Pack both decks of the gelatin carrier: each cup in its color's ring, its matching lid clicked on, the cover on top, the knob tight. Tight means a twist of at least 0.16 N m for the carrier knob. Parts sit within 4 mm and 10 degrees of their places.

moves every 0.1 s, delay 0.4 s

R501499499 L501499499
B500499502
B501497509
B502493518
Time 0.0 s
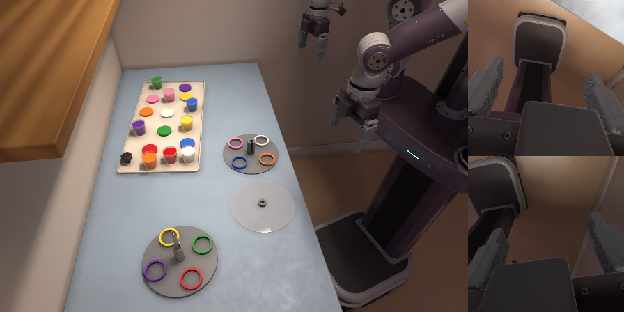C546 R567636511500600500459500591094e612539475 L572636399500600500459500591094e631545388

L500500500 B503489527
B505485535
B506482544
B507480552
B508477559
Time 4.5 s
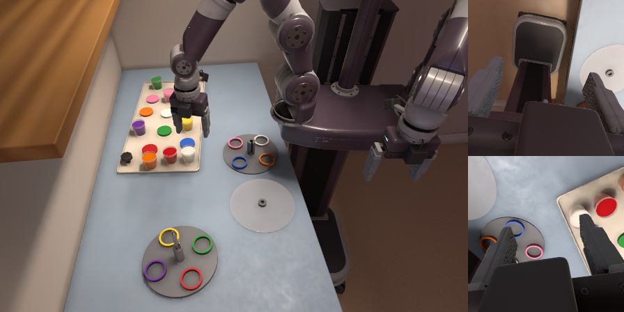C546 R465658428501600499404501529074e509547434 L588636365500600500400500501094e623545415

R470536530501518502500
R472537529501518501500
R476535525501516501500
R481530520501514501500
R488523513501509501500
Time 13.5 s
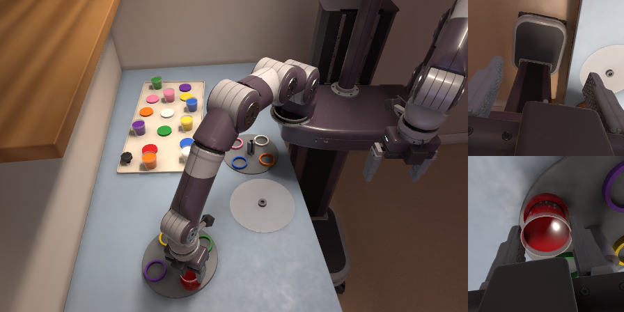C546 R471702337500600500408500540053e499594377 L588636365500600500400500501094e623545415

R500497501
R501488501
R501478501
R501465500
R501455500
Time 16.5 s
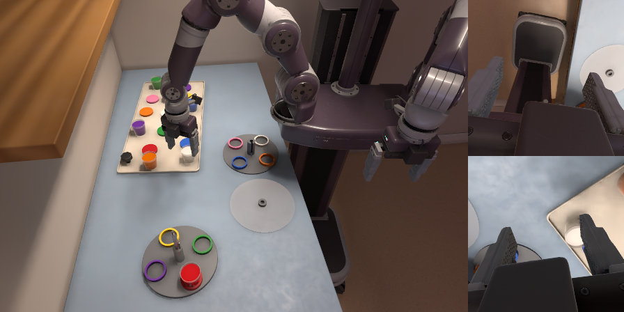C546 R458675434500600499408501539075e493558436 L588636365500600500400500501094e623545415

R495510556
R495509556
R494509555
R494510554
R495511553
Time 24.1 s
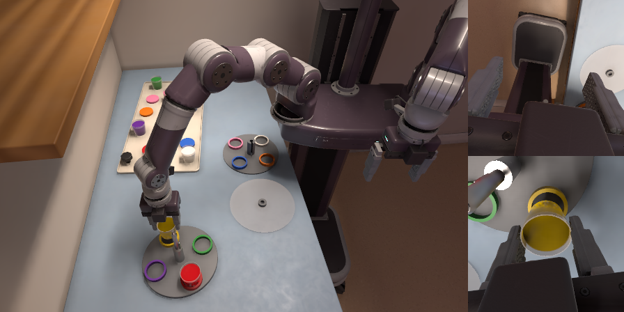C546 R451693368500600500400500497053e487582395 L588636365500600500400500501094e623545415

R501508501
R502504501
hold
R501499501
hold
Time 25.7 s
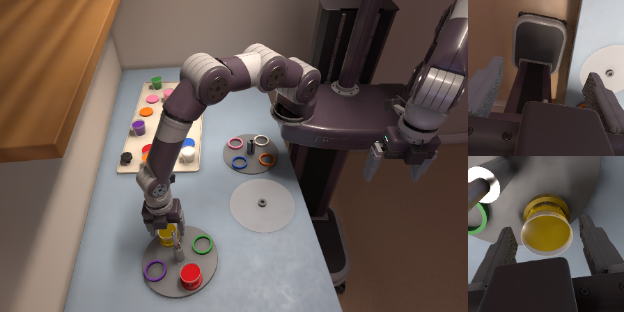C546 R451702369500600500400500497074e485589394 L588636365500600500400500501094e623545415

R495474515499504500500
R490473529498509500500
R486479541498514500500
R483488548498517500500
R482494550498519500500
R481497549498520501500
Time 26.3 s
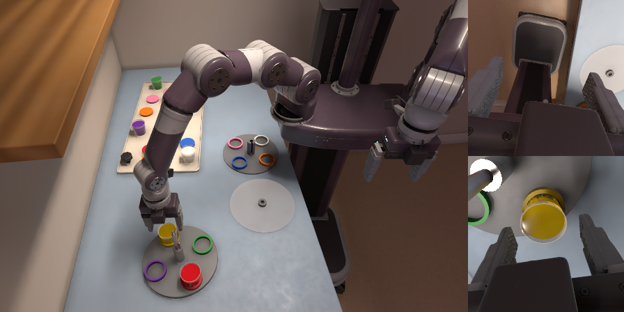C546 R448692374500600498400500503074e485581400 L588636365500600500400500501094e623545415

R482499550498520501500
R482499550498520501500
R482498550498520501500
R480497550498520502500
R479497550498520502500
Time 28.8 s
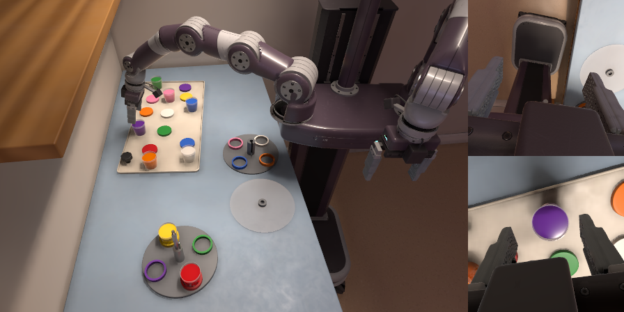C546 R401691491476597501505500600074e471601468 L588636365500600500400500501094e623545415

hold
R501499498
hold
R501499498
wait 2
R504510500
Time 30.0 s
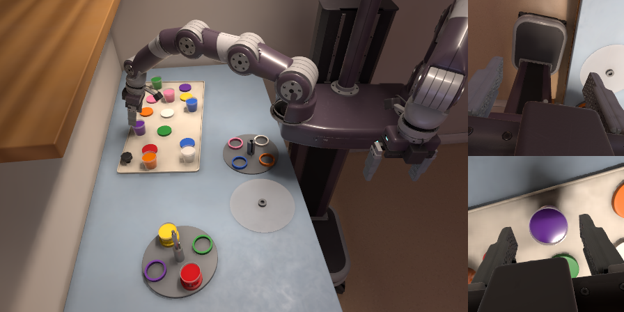C546 R402698491476597501505500600074e471604468 L588636365500600500400500501094e623545415

R501501499
hold
R501499499500500501469
hold
R501499500500500500500
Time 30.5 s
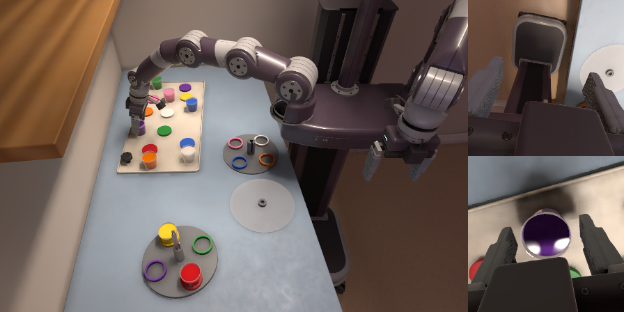C546 R402704491476597501505500600074e470610468 L588636365500600500400500501094e623545415

hold
R501497500
R502490500
R502480498
R501469490
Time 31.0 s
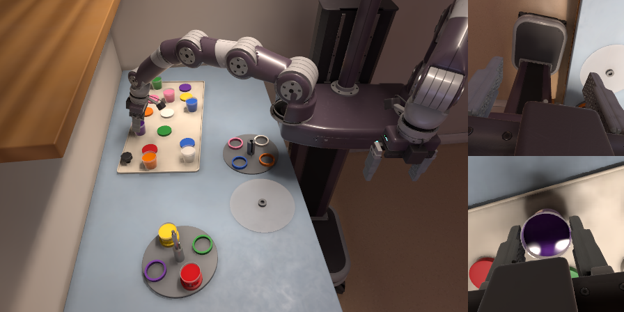C546 R402704491476597501505500600053e470610468 L588636365500600500400500501094e623545415

R501464479
R503469465
R504479453
R505490445
R505496443
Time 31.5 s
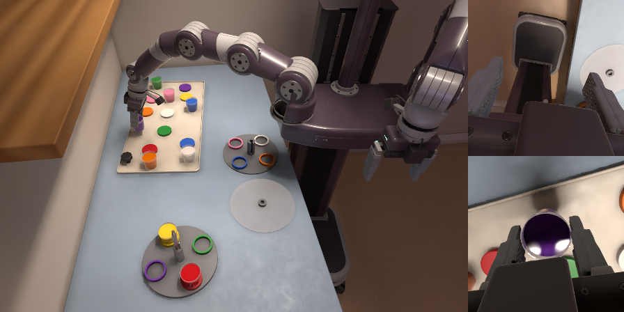C546 R402691485475597502506500600053e471599465 L588636366500600500400500501094e623545415

R505499443
R506499444
R508499445
R510499446
R510498446
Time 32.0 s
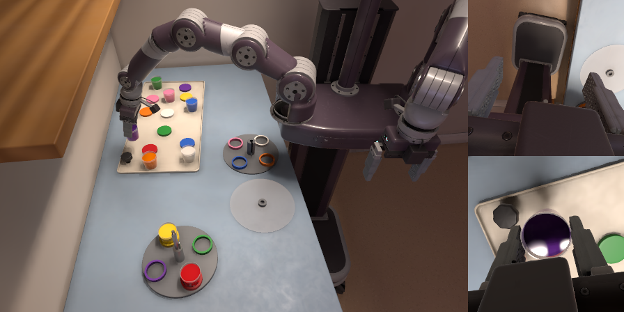C546 R404688457476597502506500600053e471588450 L588636365500600500400500501094e623545415

R510497446
R513498446
R513498446
R514499445
R515500445
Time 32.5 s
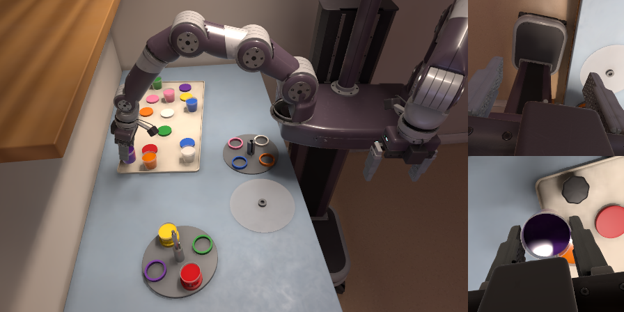C546 R408688431476597502506500600053e473584433 L588636365500600500400500501094e623545415

R517499446
R518498448
R520498449
R522498449
R523498449
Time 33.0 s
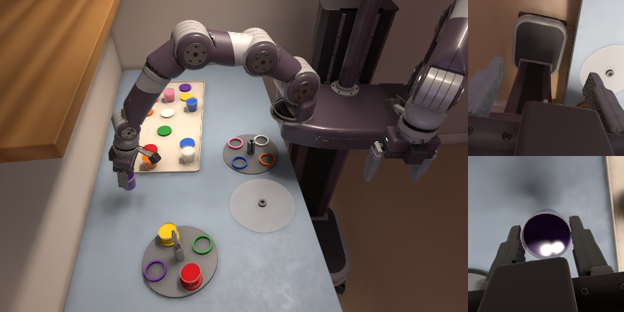C546 R416688402476597502506499600053e477583416 L588636365500600500400500501094e623545415

R522498450
R523499450
R525499450
R527499451
R528499452
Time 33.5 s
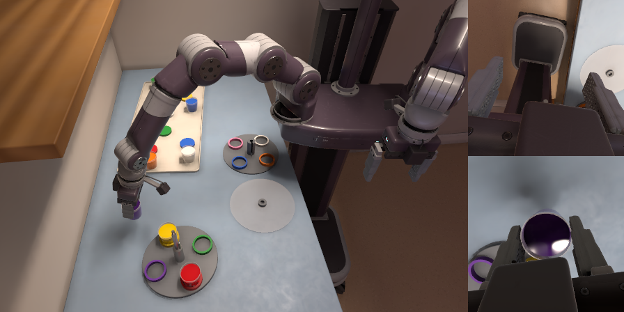C546 R428688372476597502506499600053e484584401 L588636365500600500400500501094e623545415

R526504458
R522508466
R516511478e505511484 Le499501499
R510510488
R505506496
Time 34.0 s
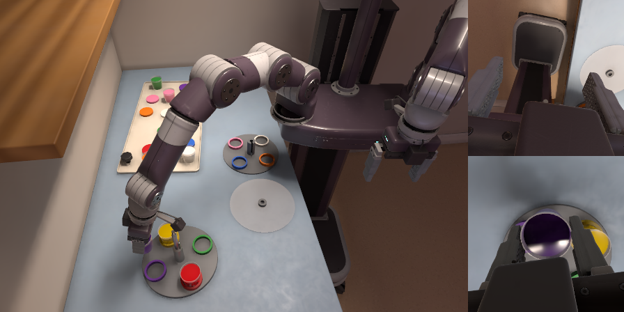C546 R440689349476597502506499600053e492588386 L588636365500600500400500501094e623545415

hold
hold
hold
hold
hold
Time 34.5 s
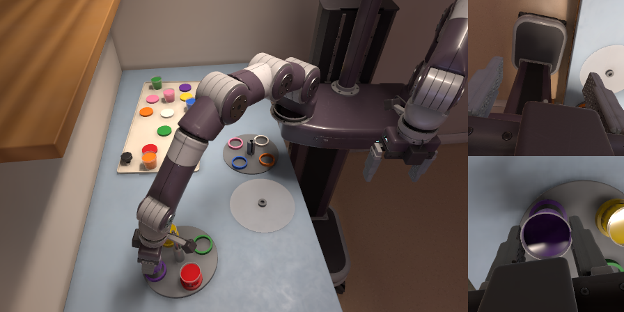C546 R444693343476597501505500600053e494592382 L588636365500600500400500501094e623545415

R501498503
hold
hold
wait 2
R500505500
R500512499
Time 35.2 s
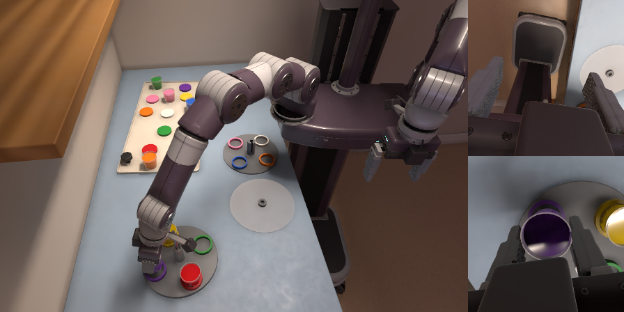C546 R444693343476597501505500600053e494592382 L588636365500600500400500501094e623545415

R501514499
R502511500
R502508501
R501504501
R501501501
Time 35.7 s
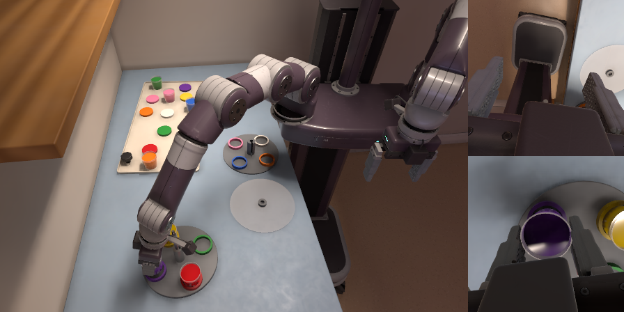C546 R444697343476597502506500600053e493596381 L588636365500600500400500501094e623545415

hold
hold
hold
R501502501
R501505501
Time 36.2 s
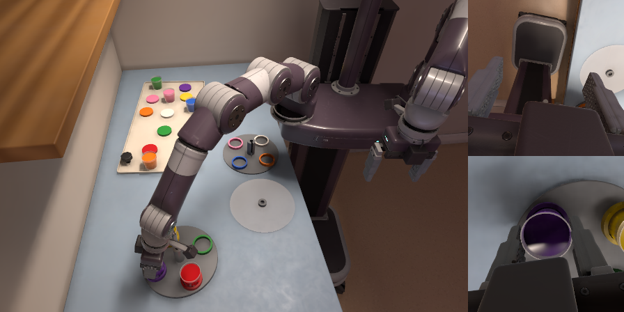C546 R444700343476597501505500600053e493598381 L588636365500600500400500501094e623545415

R501504501
R501501501500500500521
R501500501
hold
hold
R501497501
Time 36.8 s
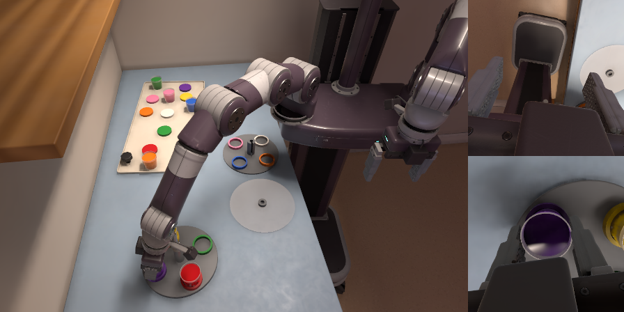C546 R445702343476597502505500600073e492599380 L588636365500600500400500501094e623545415

R501491501
R501483502
R501470502
R501459501
R501450500
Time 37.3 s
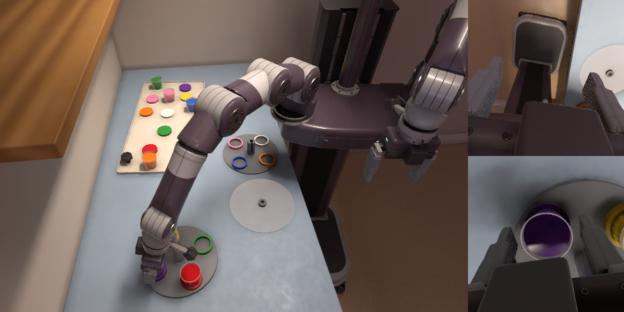C546 R444700343476597501505500600074e493598380 L588636365500600500400500501094e623545415

R501447501
R501451501
R500458501
R500470500
R501480501
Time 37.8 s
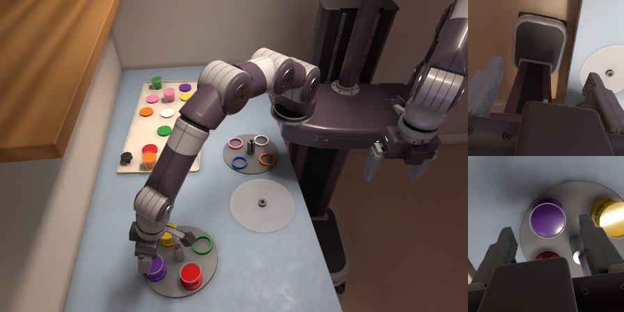C546 R444680343476597501505500600074e496583384 L588636365500600500400500501094e623545415

R501490501
hold
hold
hold
B497500500
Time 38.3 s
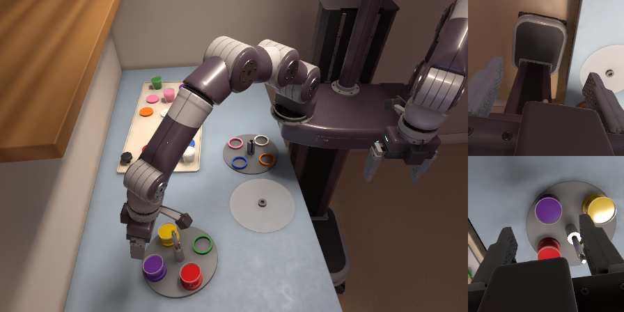C546 R444667343476597501505500600074e498576387 L588636365500600500400500501094e623545415

B487499500
B474497500
B461496500
B450495500
B441494500
B437493500
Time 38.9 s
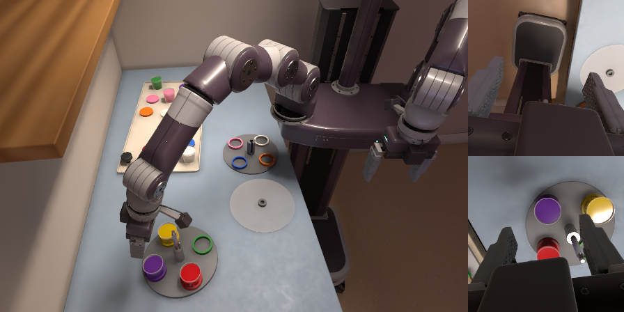C546 R444667345476597502505499600074e498576392 L588636367500600501400500501094e622545421

B437493500
B440494500
B447495500
B456496500
B468496500
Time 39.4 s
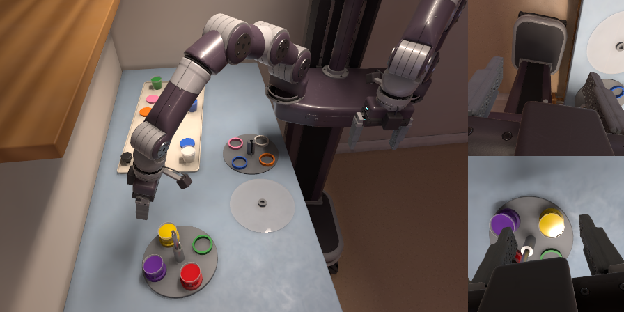C546 R441666375476597501506500600074e495576422 L585635398500600500400500501094e619545451

B481498500
hold
hold
hold
hold
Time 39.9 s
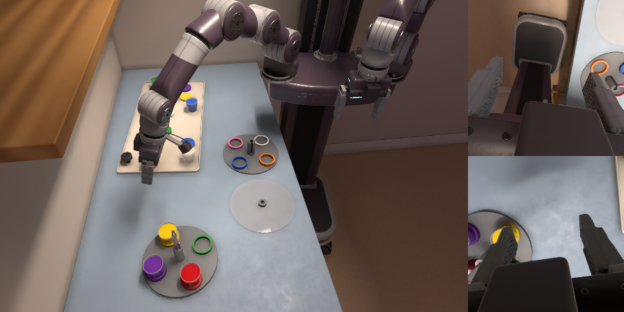C546 R439666400476597501505500600074e493576443 L583635422500600499400500501094e618545471

hold
hold
hold
hold
R500500509
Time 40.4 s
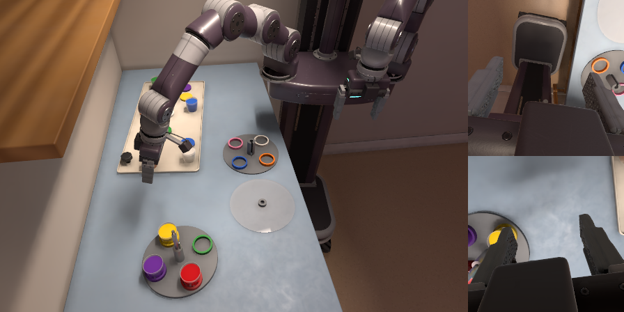C546 R439667399476597502505500600074e493576443 L583636421500600500400500501094e618545471

R497501520
R494502534
R492503544500501500500
R492504551500502500500
R492504554500503500500
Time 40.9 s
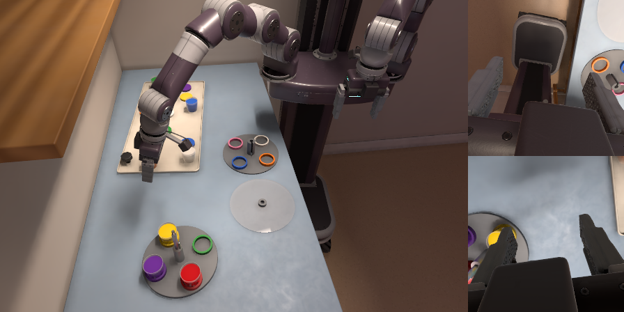C546 R439667401476597502505500600074e493575445 L583636421500600500400500501094e618545471

R491504555500503500500
R490505555
R491506554501502500500
R492505555501503500500
R492505555501503500500
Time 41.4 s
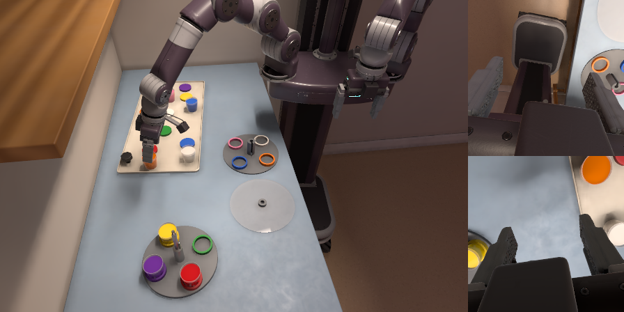C546 R433670428476597501509501600074e489568458 L583636421500600500400500501094e618545471

R491505556500503500500
R491505556500503500500
R491505555501503501500
R491505555501503501500
R490505556501503500500
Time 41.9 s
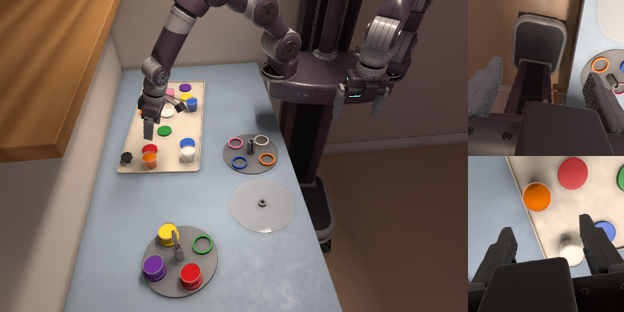C546 R429673454476597502512501599074e485565472 L583636421500600500400500501094e618545471

R490504556501503500500
R490504555501503500500
R490504555
R490505555501502500500
R489504555501503501500
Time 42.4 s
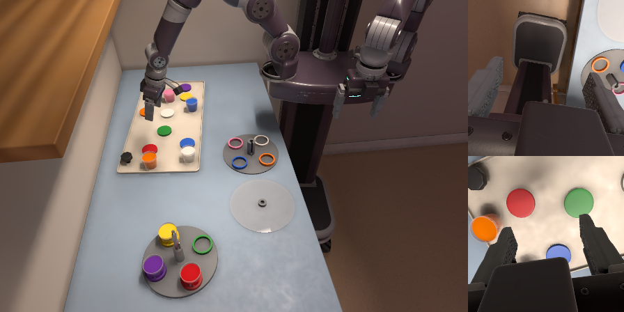C546 R424676483476597503517501599074e480566488 L583636421500600500400500501094e618545471

R490505556500503501500
R490506556500503500500
R489506556501503500500
R488505555501503500500
R488505555501503501500
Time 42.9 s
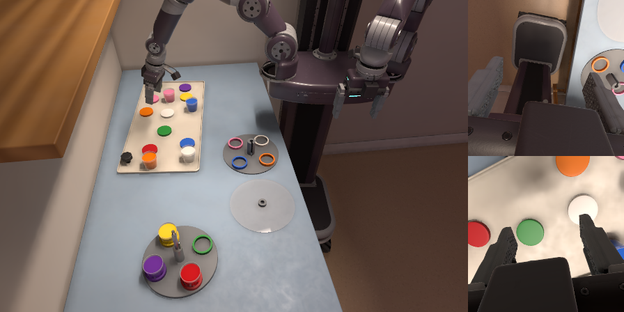C546 R418679511476597505521501598074e476571504 L583636421500600500400500501094e618545471

R489505555501502501500
R490507555501503501500
R489507554
R488508553501502500500
R489510548501503500500
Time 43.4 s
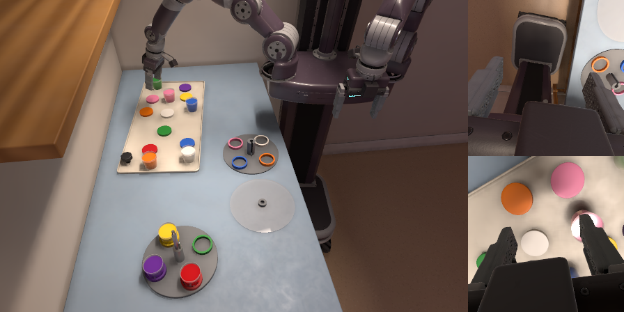C546 R412683541477597506526501597074e473581521 L583636421500600500400500501094e618545471

R491512540
R495513527
R498512515500501501500
R499507505
hold
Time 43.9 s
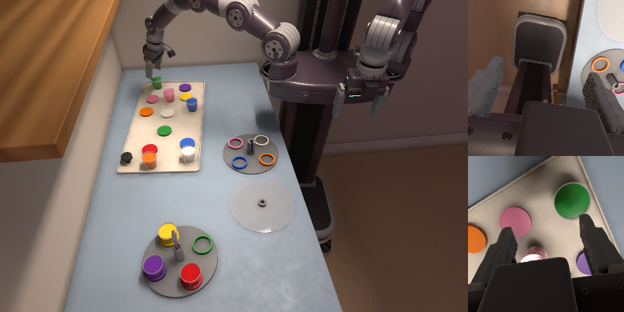C546 R407688568478597507530500595074e472599534 L583635422500600500400500501094e618545471

hold
hold
hold
hold
hold
